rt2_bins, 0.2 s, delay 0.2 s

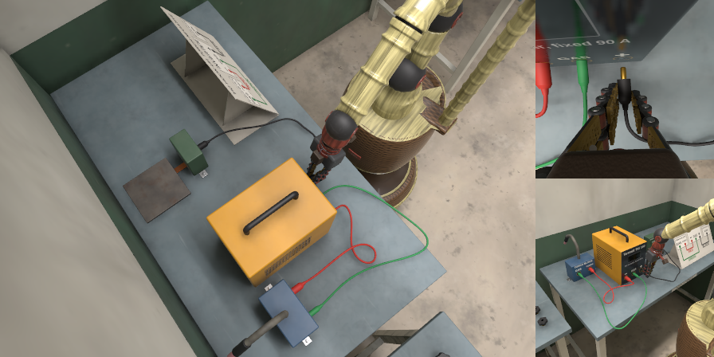R 469 -8 886, 23 -5 -97, -23 -97 0, 19. Base. Camera 883 223 2136, -23 -25 -94, -66 75 -4

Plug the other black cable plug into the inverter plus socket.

0 131 127 129 128 128 128 255 128 128 128
